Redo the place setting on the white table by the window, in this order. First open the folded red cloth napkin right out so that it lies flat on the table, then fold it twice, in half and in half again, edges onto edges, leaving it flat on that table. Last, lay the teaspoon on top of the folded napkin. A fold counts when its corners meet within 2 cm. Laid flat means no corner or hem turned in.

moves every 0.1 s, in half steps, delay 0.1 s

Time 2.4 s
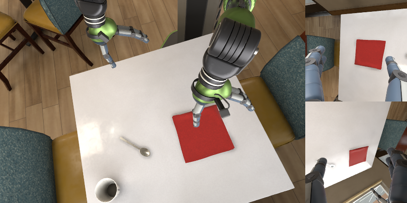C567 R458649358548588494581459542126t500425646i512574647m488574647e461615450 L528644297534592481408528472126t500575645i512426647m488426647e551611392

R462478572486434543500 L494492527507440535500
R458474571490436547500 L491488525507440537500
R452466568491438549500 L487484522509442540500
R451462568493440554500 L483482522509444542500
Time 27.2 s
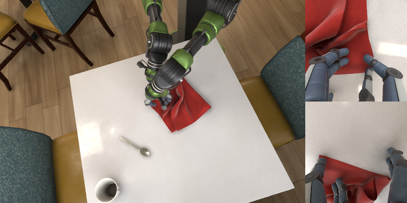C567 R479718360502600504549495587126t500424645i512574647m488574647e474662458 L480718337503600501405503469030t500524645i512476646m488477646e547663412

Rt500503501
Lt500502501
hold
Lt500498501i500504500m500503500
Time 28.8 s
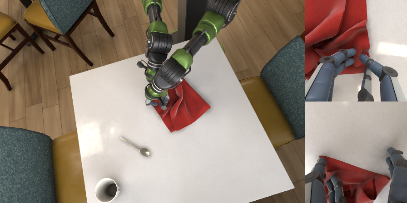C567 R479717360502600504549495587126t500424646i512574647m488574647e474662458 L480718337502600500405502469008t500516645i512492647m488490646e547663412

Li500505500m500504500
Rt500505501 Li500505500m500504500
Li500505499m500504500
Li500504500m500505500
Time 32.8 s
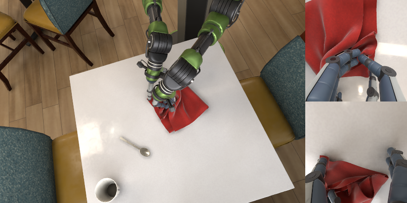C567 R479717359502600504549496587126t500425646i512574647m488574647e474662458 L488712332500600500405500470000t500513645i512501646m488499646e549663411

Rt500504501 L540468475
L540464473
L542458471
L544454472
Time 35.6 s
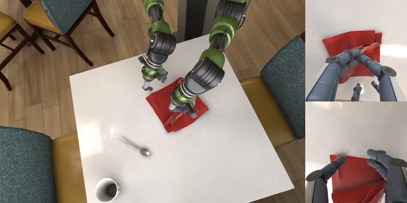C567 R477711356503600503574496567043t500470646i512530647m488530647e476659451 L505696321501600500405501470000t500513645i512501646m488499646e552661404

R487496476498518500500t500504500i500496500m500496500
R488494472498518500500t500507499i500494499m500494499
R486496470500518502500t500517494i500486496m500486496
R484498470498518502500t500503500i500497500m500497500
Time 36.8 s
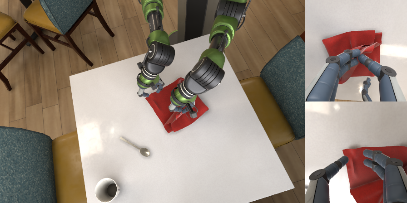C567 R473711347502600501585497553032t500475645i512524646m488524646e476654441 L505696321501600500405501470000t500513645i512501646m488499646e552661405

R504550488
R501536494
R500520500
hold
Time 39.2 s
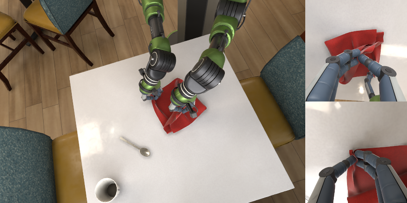C567 R474718344502600501584498555000t500492645i512506647m488505647e476652439 L505696321501600500405501470000t500513645i512501646m488499646e552661404

Rt500499500i500495500m500495500
Rt500504498i500497498m500496498
Rt500511496i500494496m500494496
Rt500516493i500490494m500490494
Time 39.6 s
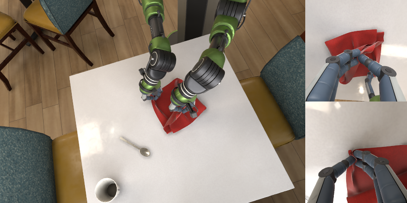C567 R474718344502600501584498555000t500491645i512504646m488504647e476652439 L505696321501600500405501470000t500513645i512501646m488499646e552661404

Rt500516493m500488495
Rm500488495
Ri500489495
hold
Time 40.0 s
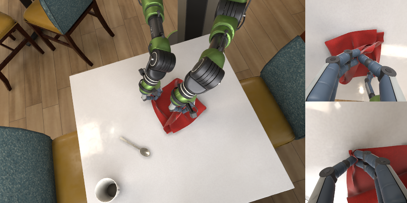C567 R474718344502600501584498555000t500492645i512504646m488505646e476652439 L505696321501600500405501470000t500513645i512501646m488499646e552661404

hold
hold
hold
hold
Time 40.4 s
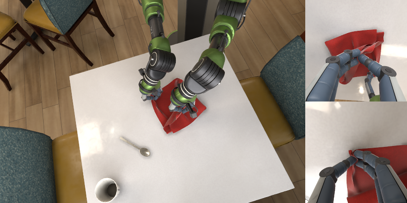C567 R474718344502600501584498555000t500493645i512504646m488505646e476652439 L505696321501600500405501470000t500513645i512501646m488499646e552661404

hold
hold
hold
hold
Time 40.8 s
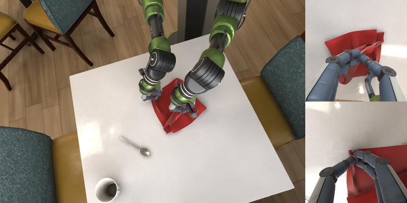C567 R474718344502600501584498555000t500493645i512504646m488505646e476652439 L505696321501600500405501470000t500513645i512501646m488499646e552661404

R499500506
R499492506
R499478506
R499466504
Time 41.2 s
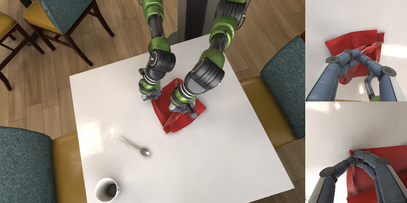C567 R474717345502600501584497555000t500493645i512504646m488505647e476652439 L505696321501600500405501470000t500513645i512501646m488499646e552661404

R499470504
R500482502
hold
hold
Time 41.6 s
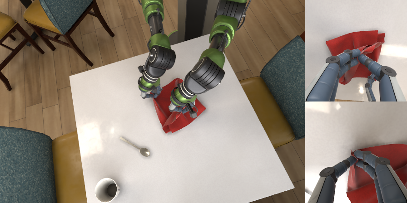C567 R474713345502600501584497554000t500493645i512504646m488505647e476653440 L505696321501600500405501470000t500513645i512501646m488499646e552661405

R500498502
hold
hold
hold
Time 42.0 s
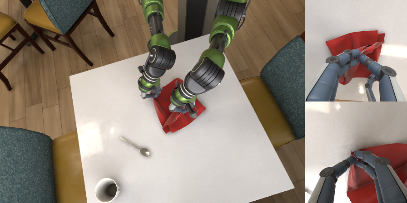C567 R474713345502600502584497554000t500493645i512504646m488505647e476653439 L505696321501600500405501470000t500513645i512501646m488499646e552661405

hold
hold
R482458496496496503500t500518490i500486493m500485492 L498470486496524503500t500496499i500504498m500503499
R467414488489492509500t500527483i500479488m500478487 L498442469489552507500t500487494i500511494m500510495
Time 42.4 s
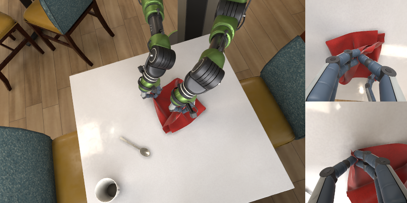C567 R474713345502600502584498555000t500493645i512504646m488505647e476653440 L505696321501600500405501470000t500513645i512501646m488499646e552661405

R454382482484488512500t500529481i500476487m500475486 L496418455485572508500t500477487i500519489m500518490
R452378481484488512500i500476486 L496414455483578506500t500472483i500523485m500522487
R450378479484488512500t500529481 L494412451481580504500
R448378479484488514500m500476486 L494414451477580503500
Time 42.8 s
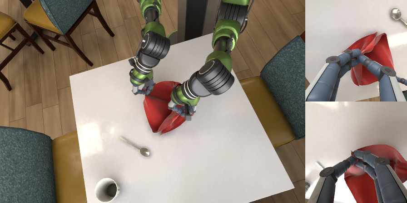C567 R466693341496600493580508560000t500493645i512504646m488504646e475654441 L504683313495599491401496512000t500511644i512501646m488501645e551657395

R449380477486488514500 L493414451473578502500
R449382477486488516500 L493414451467572504500
R449386477484490516500 L490414452455562508500
R449392477484490516500 L490416452444552511500
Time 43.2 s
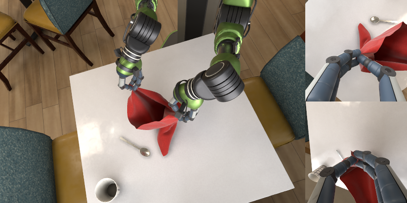C567 R456670335487597482573522565000t500493645i512504646m488504646e472652438 L503666302484596475419502559000t500511644i512502646m488501645e549647381

R449398475484490514500 L490420454436548510500
R451402475486488514500 L490424454433548503500
R453414476486490514500 L490430456430550495500t500474484
R455420476486490514500 L487434458429550486500m500520487
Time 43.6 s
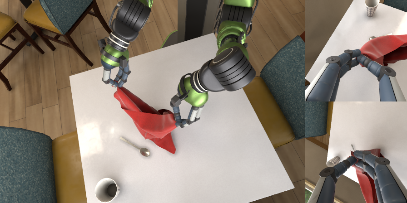C567 R448655331481594473567532567000t500493645i512504646m488504646e470649435 L501654294471582450437523574000t500510643i512502645m488501645e549647381

R457430478488492515500 L487438460430550479500
R461434479488492513500 L487442462433550471500
R462440481488494513500 L489446464436552463500
R464444481488494511500 L488450466439552458500
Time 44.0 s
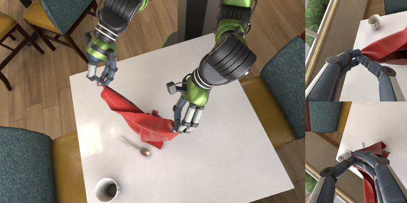C567 R441642326475590465561543567000t500494645i512504646m488504646e468646431 L499643286463561430466561572000t500510643i512502645m488501645e548647381

R464446481488494511500 L486450466444552452500
R464448481490494511500 L487450464449550447500
R462450481490494513500 L485450464455550442500
R464450479490494513500 L485448462462550438500
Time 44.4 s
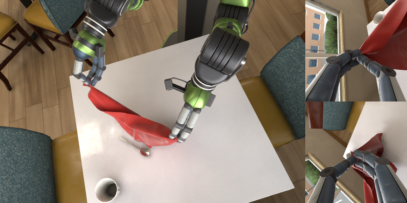C567 R433632321470586458555552566000t500494644i512504646m488504646e465643427 L496633278455549425514587548000t500510643i512502645m488501645e543642377

R463452477488494513500 L483446459471552433500
R461450477488494513500 L484444457477552430500
R457450474488494515500 L480440455487552430500
R459454474488494515500 L480442455497546433500
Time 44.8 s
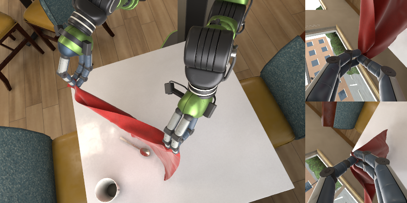C567 R428624317466581452549559564000t500494644i512504646m488504646e463641425 L494626271453555431555579526000t500510643i512502645m488501645e538633370

R470468482 L484456470502532454500
L492476487
R496494501498498502500 L498492500
L501496504498500498500
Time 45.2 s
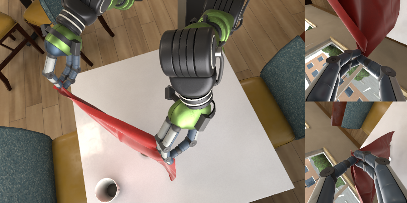C567 R423619313463577448544564563000t500494644i512504646m488504646e461638423 L492620265457568440577562515000t500510643i512502646m488501645e532618362

hold
hold
hold
R500498502
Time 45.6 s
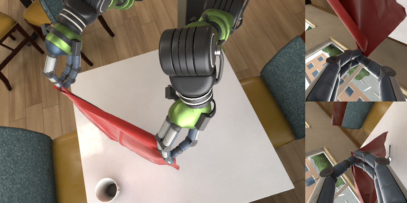C567 R423619313463577447544564563000t500494644i512504646m488504646e461639424 L492619265458567440577562514000t500510643i512502646m488501645e532618363

L500498502
hold
hold
hold
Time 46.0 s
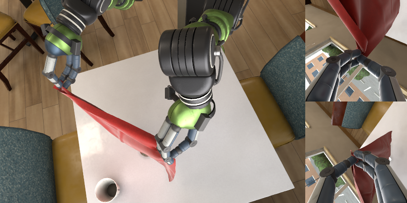C567 R423619313463577447544564563000t500494644i512504646m488504646e461639423 L492619265457567440577562514000t500510643i512502646m488501645e532618363

hold
L499498504
hold
hold
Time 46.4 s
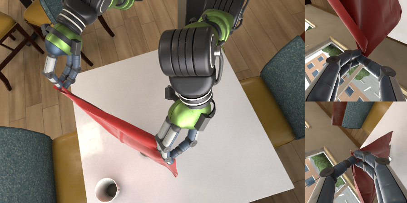C567 R423619313463577447544564563000t500494644i512504646m488504646e461639423 L492620265457567440577562514000t500510643i512502646m488501645e532618363

hold
hold
hold
hold
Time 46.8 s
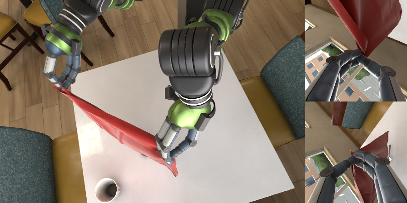C567 R423619313463577447544564563000t500494644i512504646m488504646e461639423 L492620265457567440577562514000t500510643i512502646m488501645e532618363

hold
hold
hold
hold
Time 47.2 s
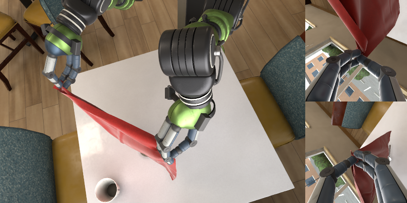C567 R423619313463577447544564563000t500494644i512504646m488504646e461639423 L492620265457567440577562514000t500510643i512502646m488501645e532618363

hold
hold
hold
hold
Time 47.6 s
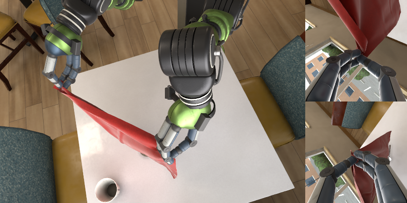C567 R423619313463577447544564563000t500494644i512504646m488504646e461639423 L492620265457567440577562514000t500510643i512502646m488501645e532618363

hold
hold
hold
hold
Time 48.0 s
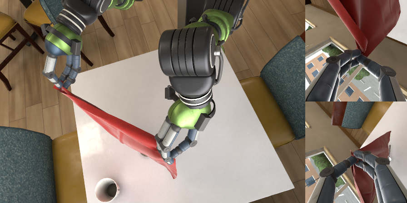C567 R423619313463577447544564563000t500494644i512504646m488504646e461639423 L492620265457567440577562514000t500510643i512502646m488501645e532618363

hold
hold
hold
hold
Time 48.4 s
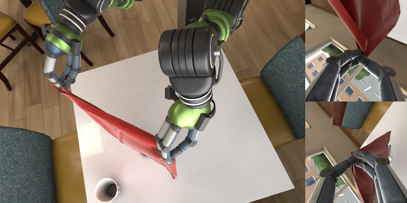C567 R423619313463577447544564563000t500494644i512504646m488504646e461639423 L492620265457567440577562514000t500510643i512502646m488501645e532618363

hold
hold
hold
hold
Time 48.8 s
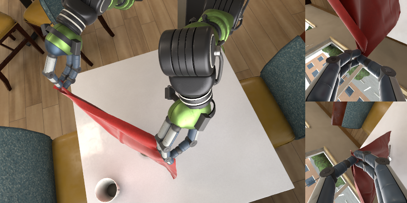C567 R423619313463577447544564563000t500494644i512504646m488504646e461639423 L492620265457567440577562514000t500510643i512502646m488501645e532618363

hold
R506528513503500496500 L508526513
R515556524507500495500 L515556524500502498500
R523580535509500493500 L523580537503502496500
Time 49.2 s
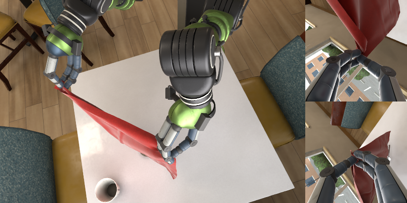C567 R423622314464577448544563563000t500494644i512504646m488504646e461639424 L492622266457567440577562514000t500510643i512502646m488501645e532619363

R529582542509500495500 L527584542503502494500
R532586549509500495500 L534586549503500494500
R535588553509500493500 L537588553503500494500
R540590560509500493500 L542590560503500494500
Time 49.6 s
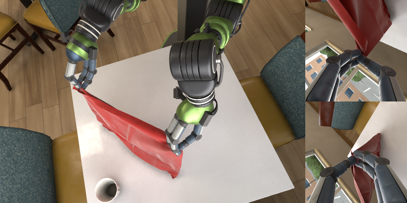C567 R429639323467582453547558567000t500494644i512504646m488504646e464649434 L498639275459570441579559515000t500510643i512502646m488501645e537635372

R546592567507500493500 L546592567505500495500
R551592573507500495500 L551592573
R552592578507500495500 L552590578504498497500
R554590578509500495500 L554590580506498497500
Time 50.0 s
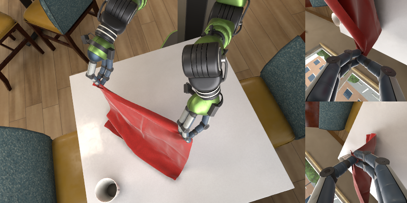C567 R438656335470585456548553570000t500494644i512504646m488504646e467658448 L507656287461572443581557517000t500510643i512502646m488501645e543649385

R554588580509500495500 L554588580509498495500
R556588580507500495500 L556588580511498495500
R556588582507500495500 L556588580511498493500
R556588580 L556586580513500492500
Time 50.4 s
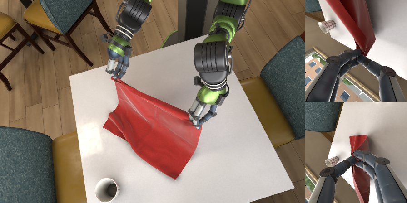C567 R446669347472587460550549572000t500494644i512504646m488504646e470663460 L515670299463576446582554520000t500510643i512502646m488501645e549656395

R556588580504500497500 L556586580514502488500
R556590580504500497500 L554586578517508482500
R556590580506500497500 L554588578519512476500
R554586578504500497500 L552584576522518471500
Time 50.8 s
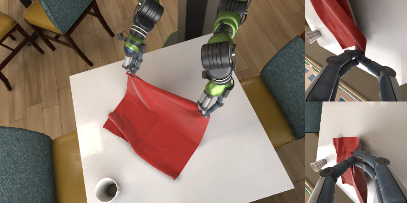C567 R457687363474589463551546573000t500494644i512504646m488504646e471668480 L526687315470584455587543522000t500510643i512502646m488501645e556664411

R551582573504500497500 L551580573524520469500
R549576571 L547572569526524469500
R547568569 L546566567526524471500
R547560569502500498500 L546558565526526471500
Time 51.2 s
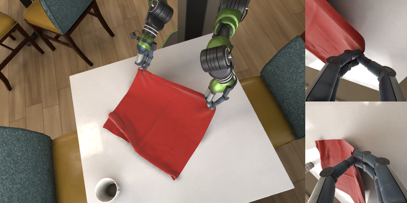C567 R466701376475590464551544574000t500494644i512504646m488504646e469669492 L535701327481594473596524515000t500510643i512502646m488501645e558666418

R547552569 L546552567526526473500
R549544569502500498500 L546540567526528473500
R548534567 L544532564526526475500
R539526556 L537526553523522479500
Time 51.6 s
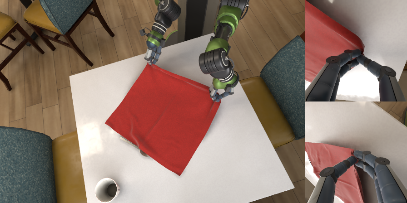C567 R475710388475590465552543574000t500494644i512504646m488504646e466668501 L543709339493599490600507501000t500510643i512502646m488501645e560667424

R529520542 L527524540520516485500
R515514524 L511526524513508492500
R507510511 L498528512
R501506504 L487532504502500500500
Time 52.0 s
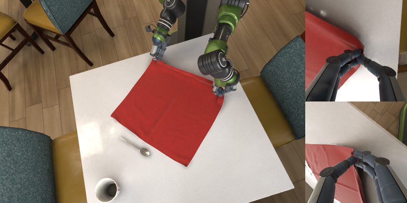C567 R478713393476590465552543574000t500494644i512504646m488504646e464668503 L546714345499600500600501495000t500510643i512502646m488501645e561668425

R500504502 L482532502502500502500
L484522502
L490510501500500502500
hold
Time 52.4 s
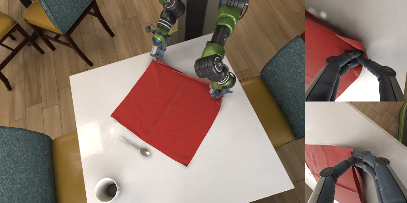C567 R478713393476591465552542574000t500494644i512504646m488504646e464668504 L544718345499600500600501495000t500510643i512502645m488501645e560667425

hold
L500504502
hold
hold
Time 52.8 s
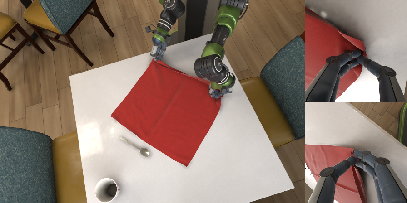C567 R478713393476591465552542574000t500494644i512504646m488504646e464668503 L544718345498600500600502495000t500510643i512502645m488501645e560668425

R502498500
hold
hold
hold
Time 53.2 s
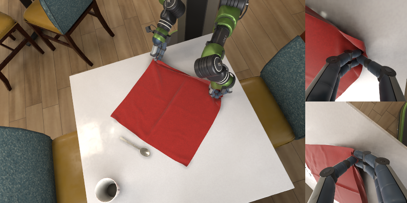C567 R478713393476591465552542574000t500494644i512504646m488504646e464668503 L544718345498600500600502495000t500510643i512502645m488501645e560668425

hold
hold
hold
hold
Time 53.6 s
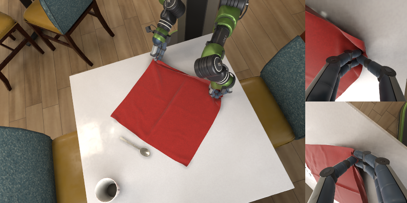C567 R478713393476591465552542574000t500494644i512504646m488504646e464668503 L543718345498600500600502495000t500510643i512502645m488501645e560668425

Rt500527482i500478487m500477487
Rt500516490i500489493m500488493
Rt500497499i500506499m500506499
Rt500486501i500515500m500515500
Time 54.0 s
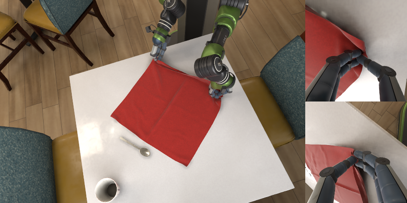C567 R478713393476591465552542574000t500493644i512505645m488505646e464668503 L543718345498600500600502495000t500510643i512502645m488501645e560668425

Rt500484502i500517501m500516501
Ri500512501
Rt500496501i500505501m500505501
Rm500501500
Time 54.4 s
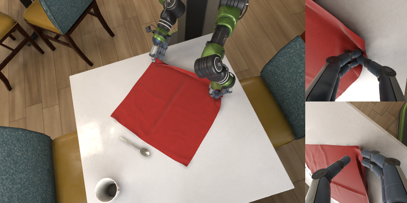C567 R478713393476591465552542574025t500478646i512520646m488520647e464668503 L543718345498600500600502495000t500510643i512502645m488501645e560668425

hold
R502498502
hold
R503496504
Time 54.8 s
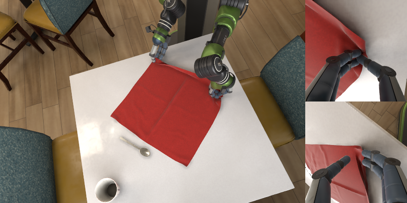C567 R478713393476591465552542574025t500479646i512521647m488520647e464668503 L544718345498600500600502495000t500510643i512502645m488501645e560668425

R505496507502500498500
R510490513507500495500
R513486520513500490500
R515478524522500485500
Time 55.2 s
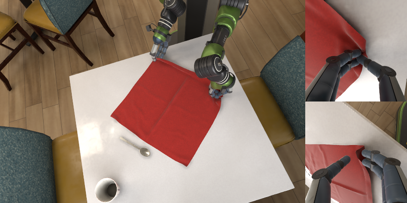C567 R480712394477592467552540575025t500479646i512521647m488520647e464668503 L544718345498600500600502495000t500510643i512502645m488501645e560668425

R511476520529500480500
R503476504531500478500
R492478485531500476500
R477480465533500476500
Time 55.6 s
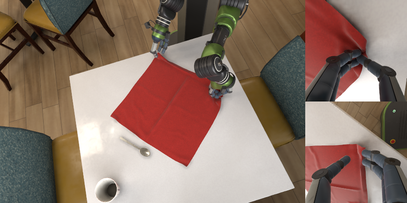C567 R481708397490599486556517581025t500479646i512521647m488520646e467668499 L544718345498600500600502495000t500510643i512502645m488501645e560668425

R469482458531500478500
R476488469520500487500
hold
hold
